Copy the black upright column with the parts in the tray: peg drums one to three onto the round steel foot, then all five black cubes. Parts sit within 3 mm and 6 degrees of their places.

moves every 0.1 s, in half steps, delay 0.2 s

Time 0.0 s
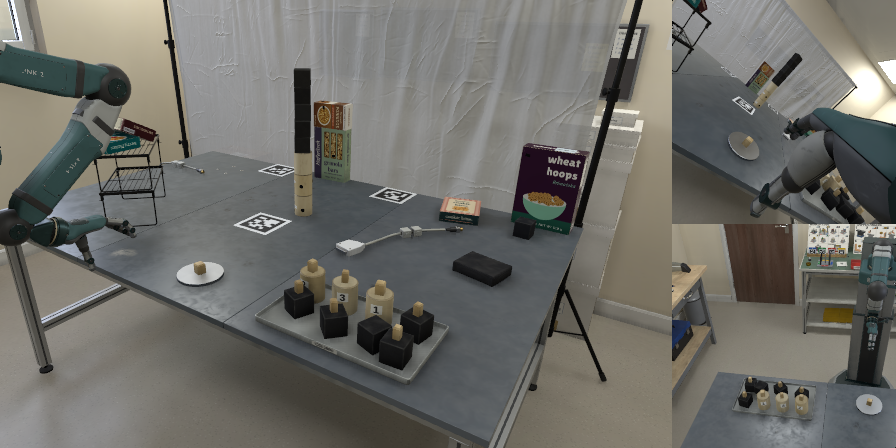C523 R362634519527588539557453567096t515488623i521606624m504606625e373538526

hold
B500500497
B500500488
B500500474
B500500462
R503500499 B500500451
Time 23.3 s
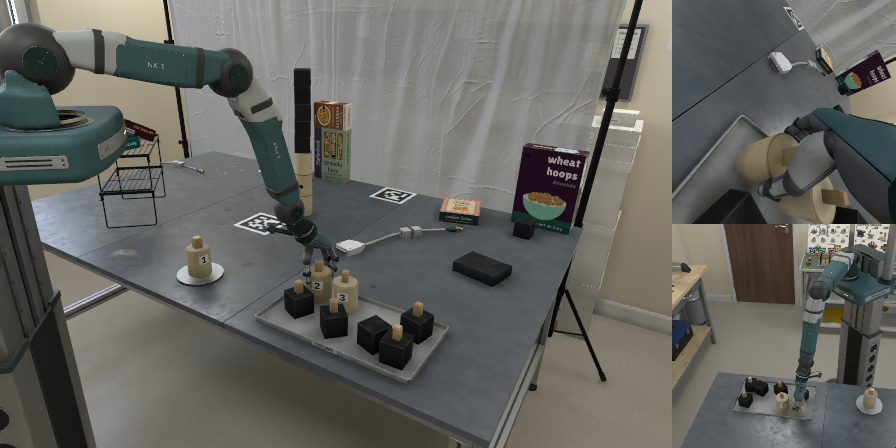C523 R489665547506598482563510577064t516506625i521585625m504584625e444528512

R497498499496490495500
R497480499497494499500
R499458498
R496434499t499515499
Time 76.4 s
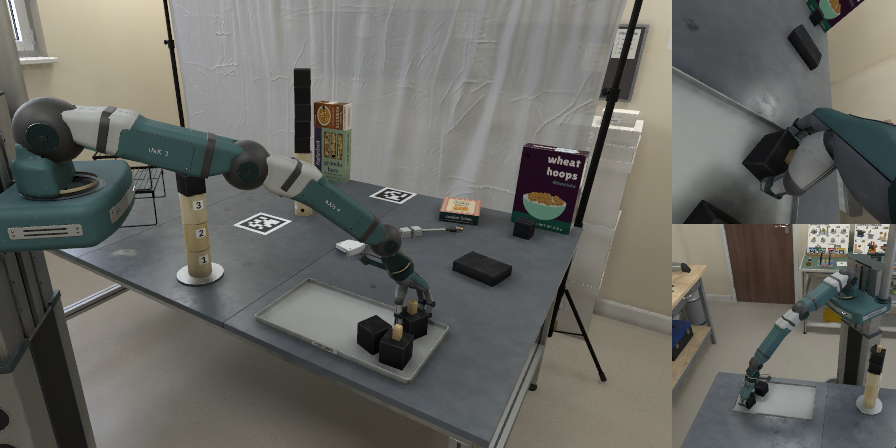C523 R547672507495597476584517552057t515510624i521583626m504582625e456568482

R492502501515530506500
R497502499515530506500
R499502498515530506500
R501502496514530504500
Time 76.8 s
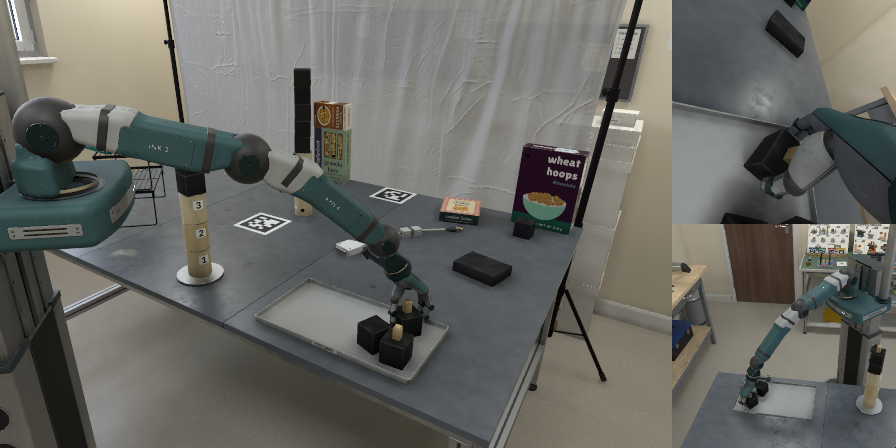C523 R545672508486598489593517534057t515511624i521583626m504583625e457565482

R503502495514530504500
R501502496514530504500
R501502496515530501500
R501500496515530501500
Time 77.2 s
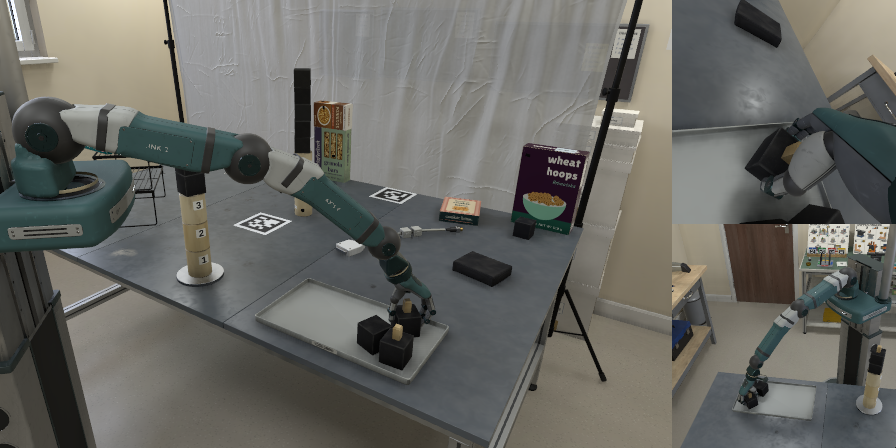C523 R545673507482598503598517514058t515510624i521583626m504583625e457565481

R498500494515530501500
R498502494516530499500
R498502494516530497500
R496502495516528499500
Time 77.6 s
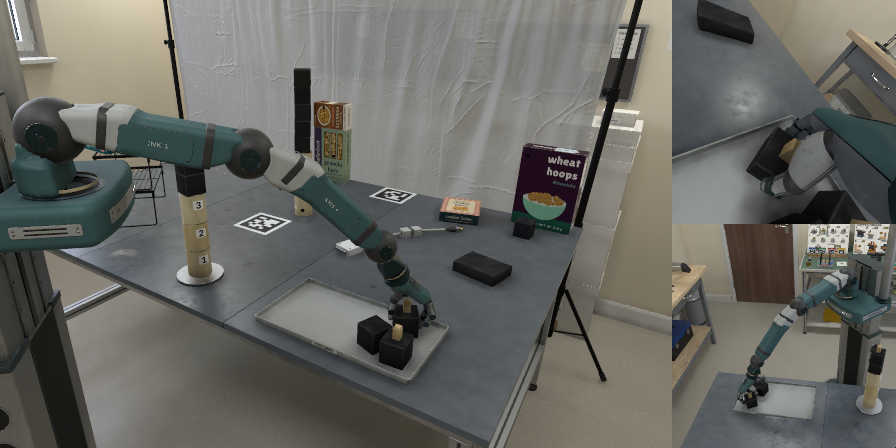C523 R545672507484597519598517493058t515510624i521583626m504583625e458562480

R496500495516528497500
R497500497518528496500
R497502497520528496500
R497502497517526494500
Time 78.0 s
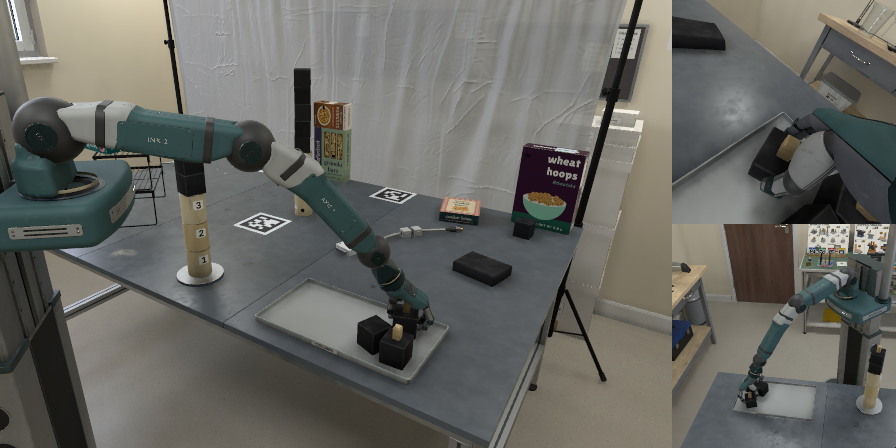C523 R545672506492594533595517474058t515510624i521583626m504583625e459558480

R497502497513518496500
R497498499509512497500
R497478499
R497452499
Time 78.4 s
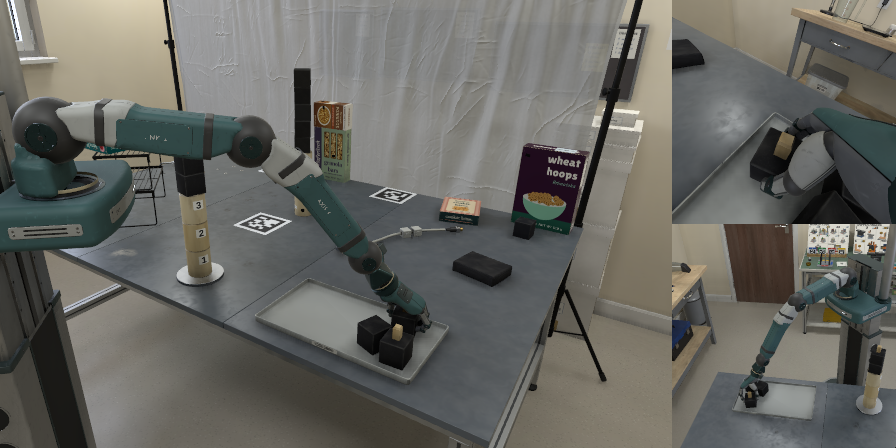C523 R545672506502589545590517461058t515510624i521583626m504583625e459556479

R499428503
R492414507500498500500
R477402514500496500500
R462398519498494501500
